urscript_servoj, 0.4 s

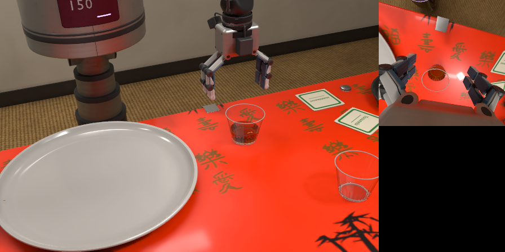R joints -34 68 91 0 20 34, 438 273 96, 0 0 -100, 0 100 0, 120. Torso joints 205. Camera 1260 -115 570, -80 26 -53, 34 94 -4
servoj([-0.5900, 1.1887, 1.5951, -0.0001, 0.3577, 0.5904])
rq_move(0)
set_torso([0.205])

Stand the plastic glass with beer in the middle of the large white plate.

servoj([-0.5692, 1.2110, 1.5195, -0.0003, 0.4110, 0.5698])
